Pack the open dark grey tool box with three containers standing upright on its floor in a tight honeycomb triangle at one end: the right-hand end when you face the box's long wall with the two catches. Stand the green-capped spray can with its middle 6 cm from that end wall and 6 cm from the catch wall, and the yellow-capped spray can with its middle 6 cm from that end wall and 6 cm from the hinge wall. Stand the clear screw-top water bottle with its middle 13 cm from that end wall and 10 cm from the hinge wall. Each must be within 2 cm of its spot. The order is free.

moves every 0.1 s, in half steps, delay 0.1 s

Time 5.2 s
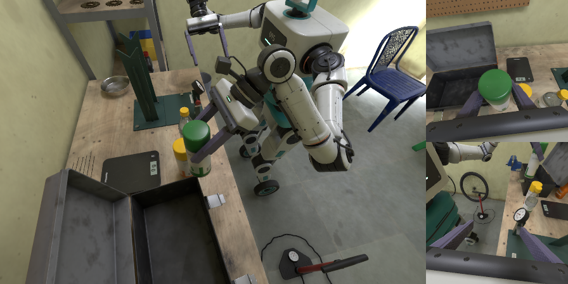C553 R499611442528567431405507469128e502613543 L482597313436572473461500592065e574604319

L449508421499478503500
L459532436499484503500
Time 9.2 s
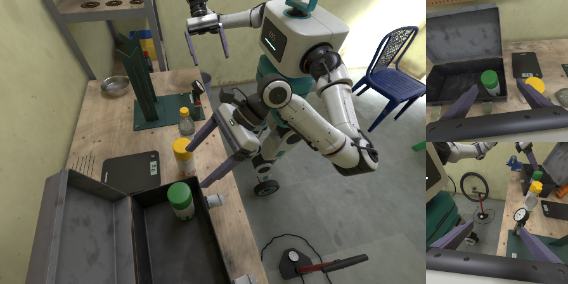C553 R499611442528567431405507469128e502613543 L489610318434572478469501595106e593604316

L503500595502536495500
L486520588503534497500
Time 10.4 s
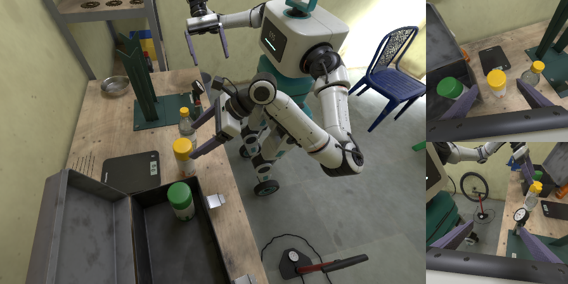C553 R499611442528567431405507469128e502613543 L483621341433575499499500600106e586611319

L467554497
L459566498
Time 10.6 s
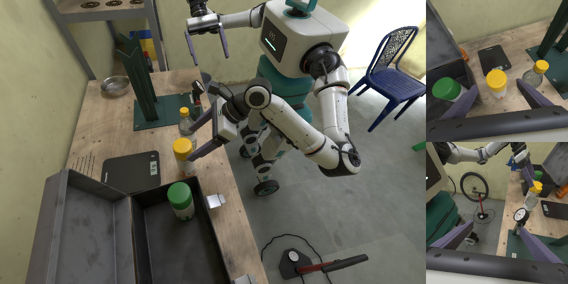C553 R499611442528567431405507469128e502613543 L479627341434575499499500600106e585614320

L461560499
L470546500500500500480
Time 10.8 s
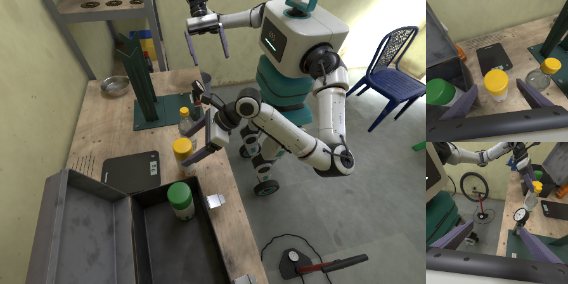C553 R499611442528567431405507469128e502613543 L475634341434575499499500600106e583617321

L478534499
L485526499
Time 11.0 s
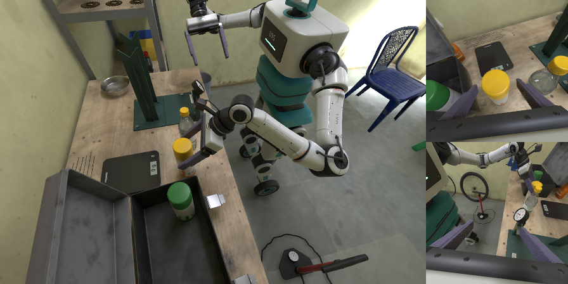C553 R499611442528567431405507469128e502613543 L472638341434575499499500600106e582619322

L492514501
L498504501
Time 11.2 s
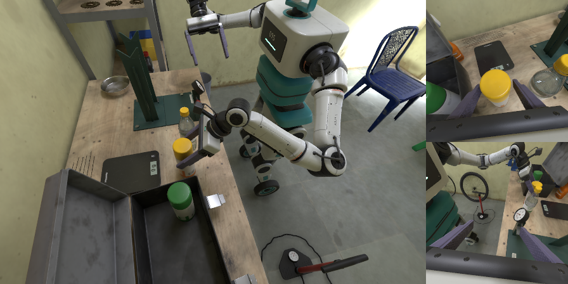C553 R499611442528567431405507469128e502613543 L471640341434575499499500600086e582620322

hold
L499500498500500500465
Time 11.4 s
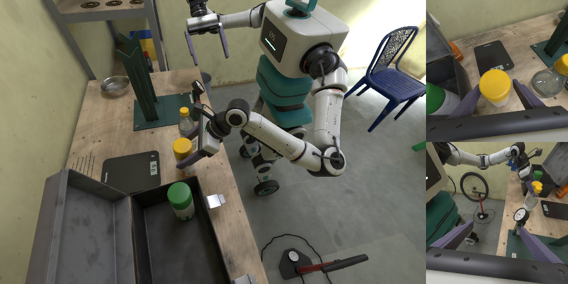C553 R499611442528567431405507469128e502613543 L471640341434575499499500600086e582620322

hold
L500498500
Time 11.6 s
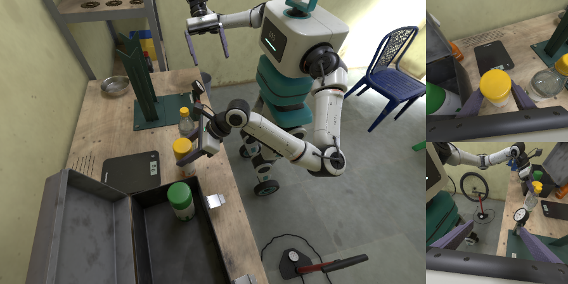C553 R499611442528567431405507469128e502613543 L471640341434575499499500600065e582620322

hold
hold
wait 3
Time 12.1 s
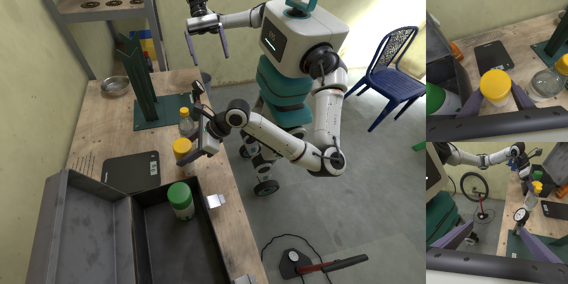C553 R499611442528567431405507469128e502613543 L471640341434575499499500600065e582620322

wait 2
L500478500
L499458498
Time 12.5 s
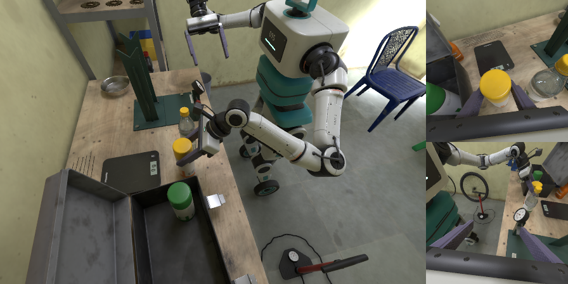C553 R499611442528567431405507469128e502613543 L471638341434575499499500600065e581619322

L493434492500498500500
L484414485501494502500
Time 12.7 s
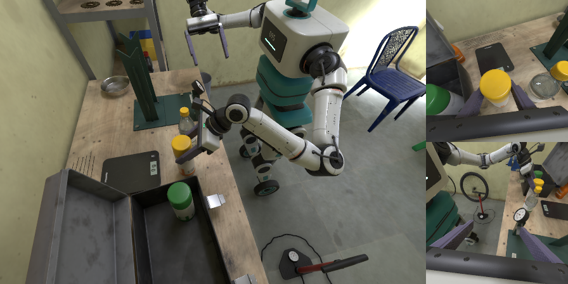C553 R499611442528567431405507469128e502613543 L470631340434575499498500600065e578617322

L476406475499490503500
L469410467498486501500
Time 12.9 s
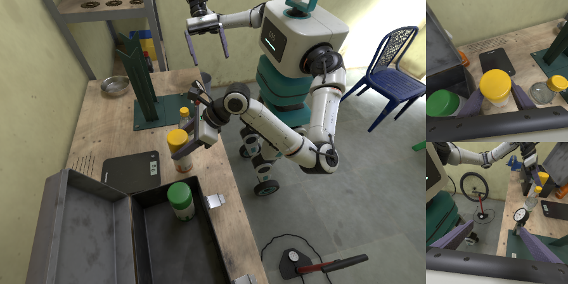C553 R499611442528567431405507469128e502613543 L468621337434575497495500600065e571614323

L462414456500484500500
L462420448501484502500
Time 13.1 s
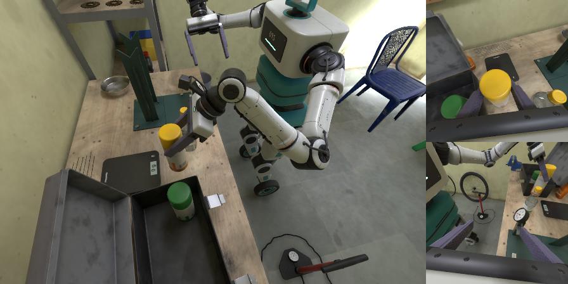C553 R499611442528567431405507469128e502613543 L464612332435576493488500599065e563609325

L460426438499482503500
L461434429499480503500
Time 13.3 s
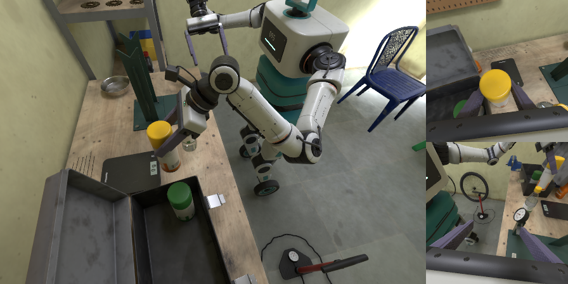C553 R499611442528567431405507469128e502613543 L459604326436576488482500598065e557604326

L466446421499480503500
L474462412499482503500
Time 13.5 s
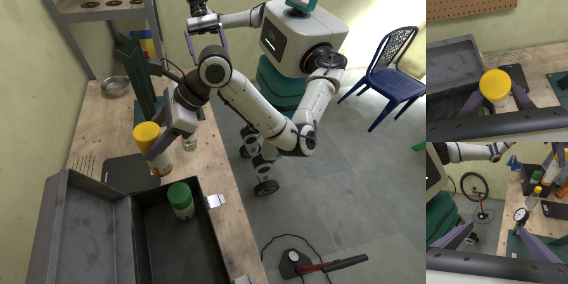C553 R499611442528567431405507469128e502613543 L455598317437576484475500597065e553598328

L486484405499484503500
L497504407499488503500
